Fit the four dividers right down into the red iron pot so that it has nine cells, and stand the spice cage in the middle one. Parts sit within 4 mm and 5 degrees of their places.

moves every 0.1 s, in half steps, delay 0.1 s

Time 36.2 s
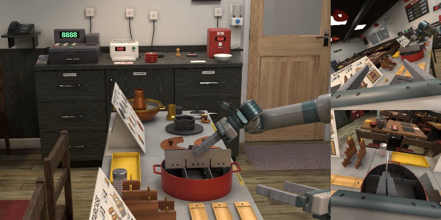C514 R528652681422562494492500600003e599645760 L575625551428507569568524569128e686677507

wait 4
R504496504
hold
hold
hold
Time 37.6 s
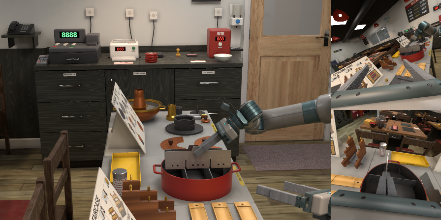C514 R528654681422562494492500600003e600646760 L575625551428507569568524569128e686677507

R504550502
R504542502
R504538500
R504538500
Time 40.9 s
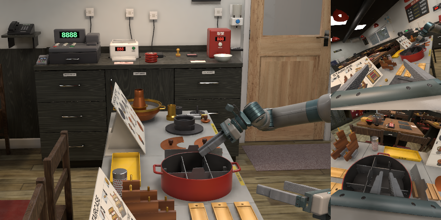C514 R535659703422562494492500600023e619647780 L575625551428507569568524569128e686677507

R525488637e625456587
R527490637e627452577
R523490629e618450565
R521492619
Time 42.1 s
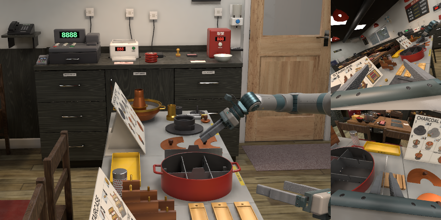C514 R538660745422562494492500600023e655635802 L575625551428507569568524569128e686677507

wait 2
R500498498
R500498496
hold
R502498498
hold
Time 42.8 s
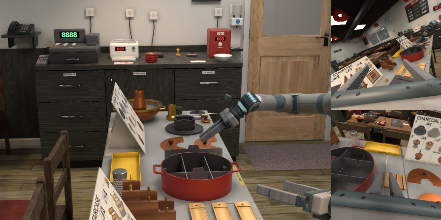C514 R538661744422562494492500600023e654635802 L575625551428507569568524569128e686677507

hold
R488512500500500500503
R472526499
R456540496498502500495
R452546496498502500492
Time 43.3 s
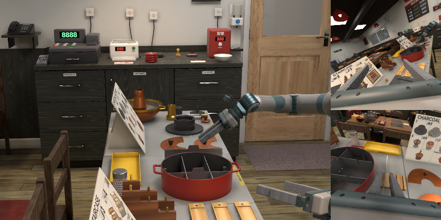C514 R535663744422562494492500600026e652638800 L575625551428507569568524569128e686677507

R460544496
R472540497
R482536497
R488532500
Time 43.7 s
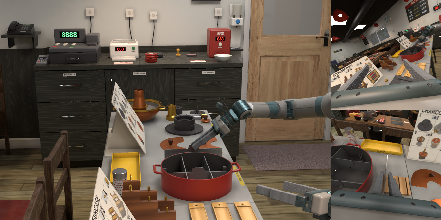C514 R529670744422562494493501600018e648642798 L575625551428507569568524569128e686677507

R492520500
R498508500500500500503
hold
R502498500500500500482
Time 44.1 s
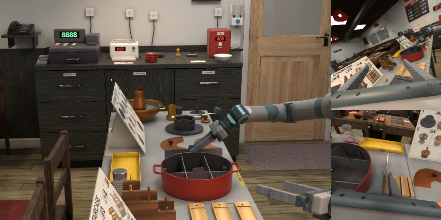C514 R527675743422562494493501600021e647644797 L575625551428507569568524569128e686677507

hold
hold
hold
R502494500
R502474500e494484504
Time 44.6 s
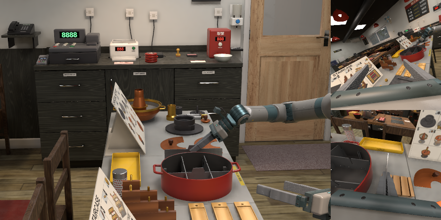C514 R527675743422562494493501600003e647644797 L575625551428507569568524569128e686677507

R502448500e490472506
R500412500e482458507
R500388500e478452507
R502370496e468446503
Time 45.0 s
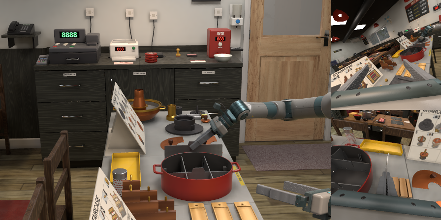C514 R527668744422563494493501600003e646641798 L575625551428507569568525569128e686677507

R503368484e460446498
R502400446
R502440406
R501476374
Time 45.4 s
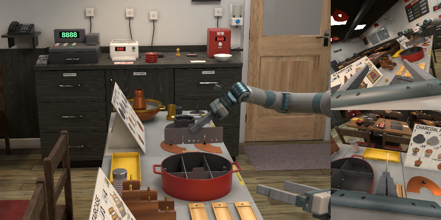C514 R527646739422563494493501600003e636632796 L575625551428507569568525569128e686677507

R501494362
R501500364
R503504376500498500500e411518432
R502514406e436520445
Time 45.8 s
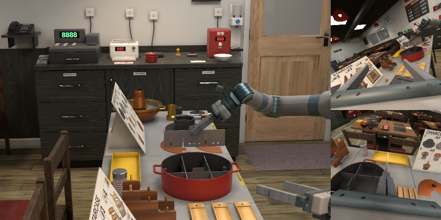C514 R527645719422562494493500600003e623635787 L574625551428507569568524569128e686677507

R502528438e465518467
R503530470e489524482
R504524490e502518496
R504512498e504512498
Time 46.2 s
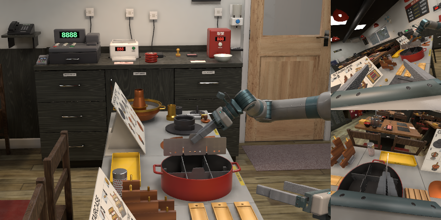C514 R527649706422563494493500600003e615639780 L575625551428507569568524569128e686677507

Re502504500
hold
R502498500
R502498500500500502500
hold
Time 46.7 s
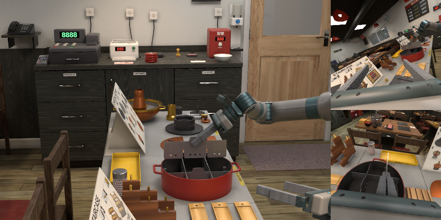C514 R527651705422563494492500600003e615640780 L575625551428507569568524569128e686677508

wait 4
R504496502
hold
hold
R502496502
hold
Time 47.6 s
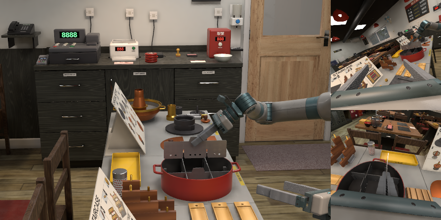C514 R527651705422562494492500600003e616640780 L575625551428507569568524569128e686677508

hold
R504518502
R504542502
R504558500
R504556502
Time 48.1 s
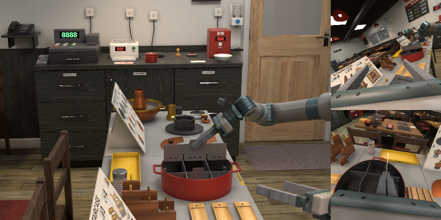C514 R527657706422562494492500600003e618644780 L575625551428507569568524569128e686677508

R504546500
R504540502e514516503
R504536500
R502538500
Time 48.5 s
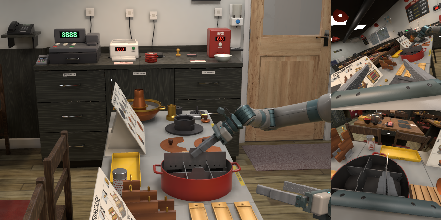C514 R527665706422562494492501600003e620648780 L575625551428507569568524569128e686677508

R504544500
R502544500
R504540502
R502530502
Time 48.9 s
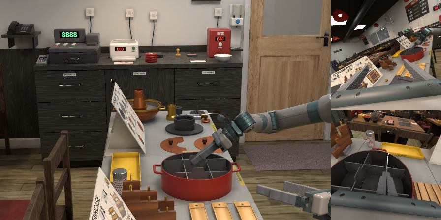C514 R527672705422562494492501600003e622651780 L575625551428507569568524569128e686677508

R502516502
R502506502502500500500
hold
hold
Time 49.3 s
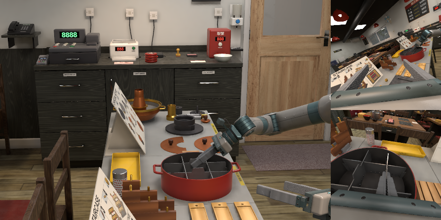C514 R527675705422562494492500600003e623653780 L575625551428507569568524569128e686677508

R502502502500500500514
hold
hold
hold
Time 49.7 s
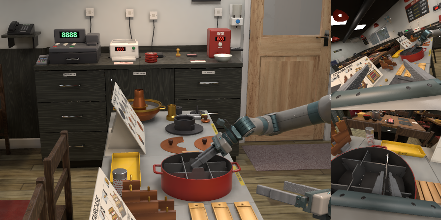C514 R527676706422562494492500600017e624654779 L575625551428507569568524569128e686677508

R504494500
R508472500
R510444498500500500511
R496418490500496502500e468456499
R475408475500492502512e452450490
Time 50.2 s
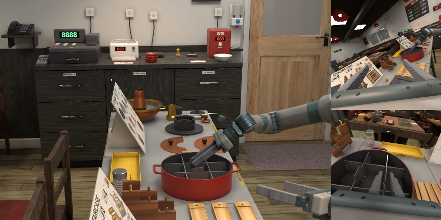C514 R528669705422562494492500600028e621650780 L575625551428507569568524569128e686677508

R438426458498486504500e441460472
R406454442498482504511e436476455
R387478431498480506500e434488443
R379486427498478508511
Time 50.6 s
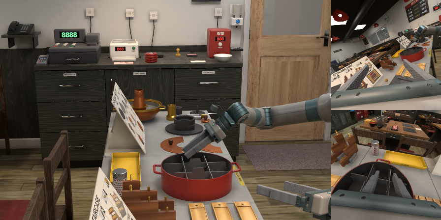C514 R516659698421560487484500599050e614645776 L575625551428507569568524569128e686677507

R379488427498478508500
R379488429498478508510
R379488429498478508500
R381488429498478508509
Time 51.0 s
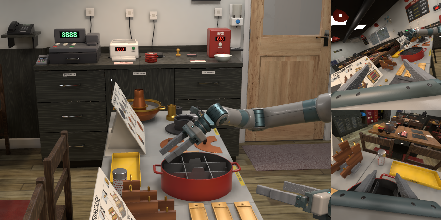C514 R495658685422558476472501596071e602643765 L575625551428507569568524569128e686677508

R389490434498480508500
R400494442500484508500
R422502457500488506500
R441508470
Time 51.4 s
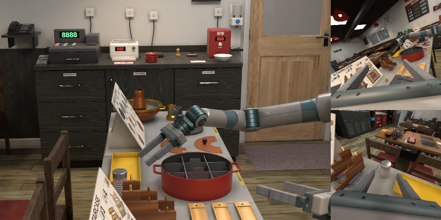C514 R476656674423555467461500592080e592640751 L575625551428507569568524569128e686677508

R461512482
R476512489
R488506496500500502500
R496502498
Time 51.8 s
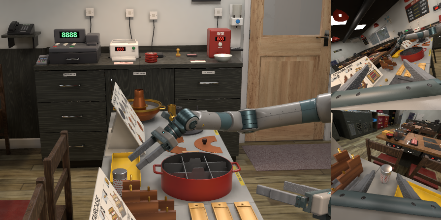C514 R469658670423554465459500591080e588639744 L575625551428507569568524569128e686677508

hold
hold
hold
R486508495500500500503
R470518489498500500497
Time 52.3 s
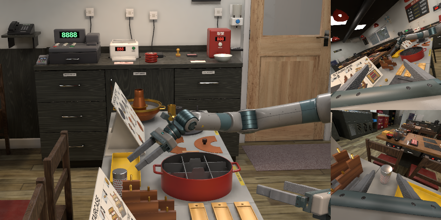C514 R469659670423554465459500591080e588639743 L575625551428507569568524569128e686677508

R455528484
R449530482
R451528482
R457524484500502502493
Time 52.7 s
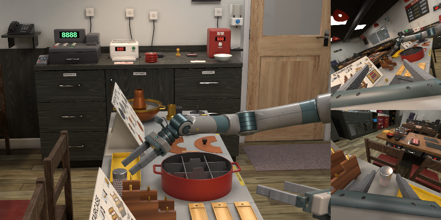C514 R461664667423554465458501591077e584639734 L575625551428507569568524569128e686677508

R467518487
R474514491
hold
R494502498
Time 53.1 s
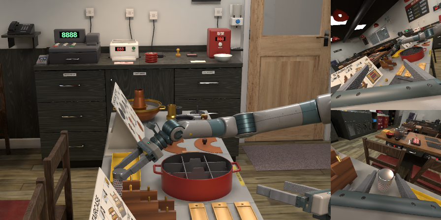C514 R454668665423553465459501591070e582638727 L575625551428507569568524569128e686677508

hold
R502498502500500500476
hold
hold
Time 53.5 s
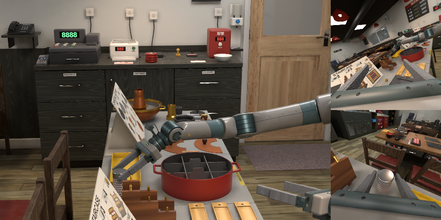C514 R454668664423553465459501591068e582638726 L575625551428507569568524569128e686677508

hold
R502494502
R502472502
R502446500
R504410500
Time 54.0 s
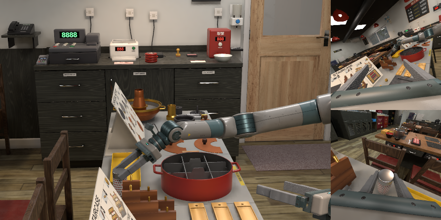C514 R454667664423553465459501591055e582638727 L575625551428507569568524569128e686677508

R506386500
R506368502e486424509
R514370505
R543394516500496500500
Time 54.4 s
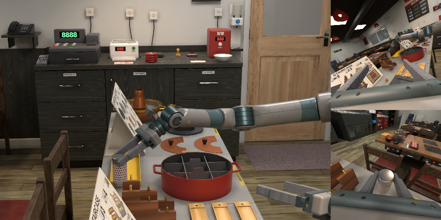C514 R454650664423553465459500591055e580629728 L575625551428507569568524569128e686677508

R579426529500492500500
R606460542500490500500
R622482547500488500500
R628496545500486500500
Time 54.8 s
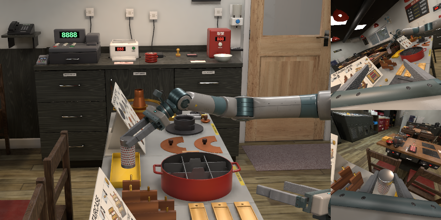C514 R464636668424553463457500590055e583623740 L575625551428507569568524569128e686677508

R630502545500486500500
R630502545500486500500
R630502545500486498500
R628500547498486498500
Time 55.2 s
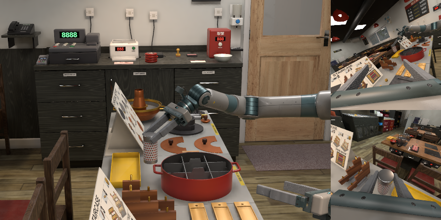C514 R486635676426553458451499587055e593628760 L575625551428507569568524569128e686677508

R630500547498486498500
R630502547500488500500e585506587
R628502545500488500500e589500586
R620502543500488500500
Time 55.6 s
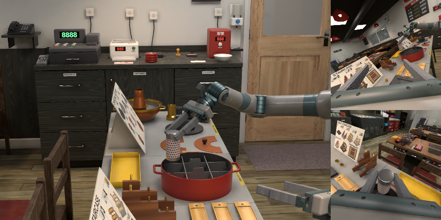C514 R507635684429553453444500583055e607630775 L575625551428507569568524569128e686677508

R609504538500488498500
R581516527500490498500
R551528518
R526530509
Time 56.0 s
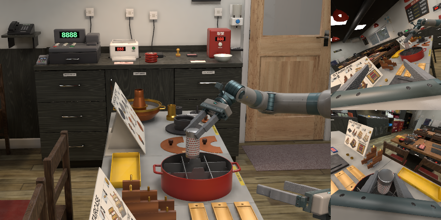C514 R526636691432553449440500580055e621630787 L575625551428507569568524569128e686677507

R510524504
R504512502
R504506500
hold
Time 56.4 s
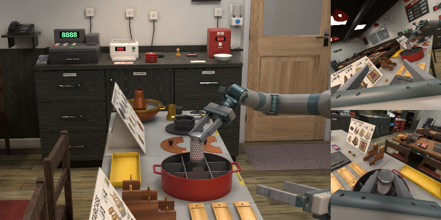C514 R528641692433554448438500579055e624632789 L575625551428507569568524569128e686677507

hold
hold
R502520500
R502544500500498500500
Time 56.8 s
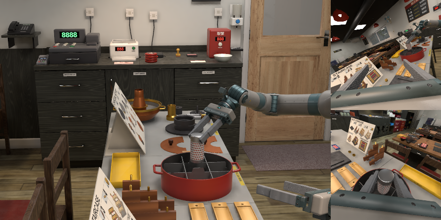C514 R529642692433554448438500579055e624633789 L575625551428507569568524569128e686677507

R502568500
R500576502
R502582502e522540499
R502580502e520536499
